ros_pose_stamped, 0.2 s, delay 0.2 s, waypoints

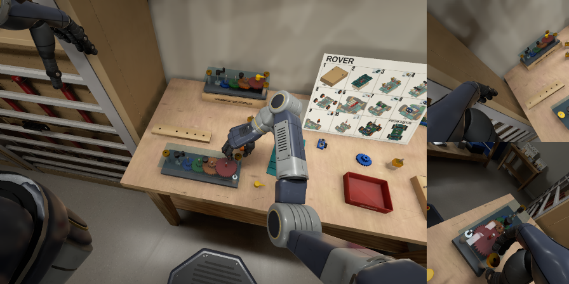R 476 8 84, 0 -1 -100, -34 94 0, 33, tips 16 22 124, 24 70 125, 6 71 125, -10 40 59, -22 40 53. L 406 374 433, 0 0 -100, -100 0 0, 96, tips 15 12 123, 21 -106 124, 4 -106 125, -13 -107 122, -28 -104 102. Base. Head 12 55. Camera 104 17 685, 56 12 -82, 21 -98 0
right_pose: {position: {x: 0.4763, y: 0.0077, z: 0.0840}, orientation: {x: 0.174, y: -0.985, z: 0.003, w: 0.001}}
right_gripper: {position: 0.0330}
right_thumb: {thumb_x: 0.0159, thumb_y: 0.0225, thumb_z: 0.1243}
right_index: {index_x: 0.0238, index_y: 0.0703, index_z: 0.1246}
right_middle: {middle_x: 0.0058, middle_y: 0.0707, middle_z: 0.1252}
right_ring: {ring_x: -0.0101, ring_y: 0.0405, ring_z: 0.0586}
right_little: {little_x: -0.0216, little_y: 0.0402, little_z: 0.0535}
left_pose: {position: {x: 0.4065, y: 0.3741, z: 0.4335}, orientation: {x: 0.707, y: -0.707, z: 0.000, w: 0.002}}
left_gripper: {position: 0.0960}
left_thumb: {thumb_x: 0.0151, thumb_y: 0.0120, thumb_z: 0.1231}
left_index: {index_x: 0.0211, index_y: -0.1057, index_z: 0.1242}
left_middle: {middle_x: 0.0040, middle_y: -0.1062, middle_z: 0.1253}
left_ring: {ring_x: -0.0125, ring_y: -0.1069, ring_z: 0.1215}
left_little: {little_x: -0.0281, little_y: -0.1044, little_z: 0.1022}
base: {forward: 0.0000, left: 0.0000, turn_left: 0.000}
head: {pan: 0.209, tilt: 0.961}

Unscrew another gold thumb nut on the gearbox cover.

right_pose: {position: {x: 0.4758, y: 0.0080, z: 0.0836}, orientation: {x: 0.126, y: -0.992, z: 0.003, w: 0.000}}
right_gripper: {position: 0.0345}
right_thumb: {thumb_x: 0.0156, thumb_y: 0.0217, thumb_z: 0.1243}
right_index: {index_x: 0.0238, index_y: 0.0705, index_z: 0.1256}
right_middle: {middle_x: 0.0058, middle_y: 0.0714, middle_z: 0.1252}
right_ring: {ring_x: -0.0101, ring_y: 0.0402, ring_z: 0.0635}
right_little: {little_x: -0.0212, little_y: 0.0391, little_z: 0.0587}
left_pose: {position: {x: 0.4062, y: 0.3741, z: 0.4339}, orientation: {x: 0.707, y: -0.707, z: 0.000, w: 0.001}}
base: {forward: 0.0004, left: 0.0003, turn_left: -0.001}
head: {pan: 0.208, tilt: 0.959}
